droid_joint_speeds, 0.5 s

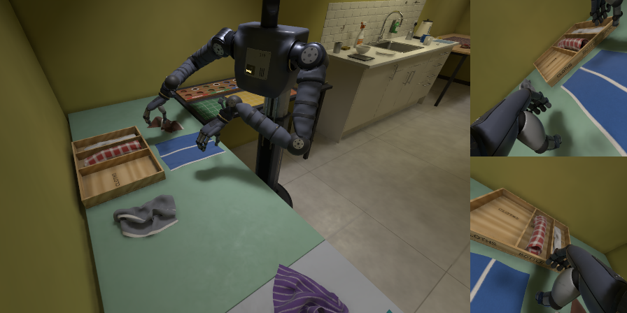R joints -25 60 6 127 22 -68 67, 409 -409 128, 7 4 -100, 86 -50 4, 56, tips 15 11 124, 21 82 125, 4 82 126, -13 83 122, -27 85 110. L joints 30 16 -70 121 4 -87 50, 387 -56 127, 6 -3 -100, -89 45 -7, 56, tips 15 -12 124, 21 -83 125, 4 -82 125, -13 -83 122, -28 -85 110. Torso joints 786. Base. Camera 997 567 732, -63 -48 -61, -62 78 2

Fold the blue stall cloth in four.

[-0.50, 0.01, -0.02, 0.19, -0.19, 0.41, -0.31, 0.42, 0.000, 0.000, 0.000, 0.000, 0.000, 0.000, 0.000, 0.000, 0.000, 0.000, 0.000, 0.000, 0.000, 0.000, 0.000, 0.02, -0.36, -0.16, -0.51, -0.03, 0.18, -0.02, 0.42, 0.000, 0.000, 0.000, 0.000, 0.000, 0.000, 0.000, 0.000, 0.000, 0.000, 0.000, 0.000, 0.000, 0.000, 0.000, -0.003, 0.000, 0.000, 0.000]
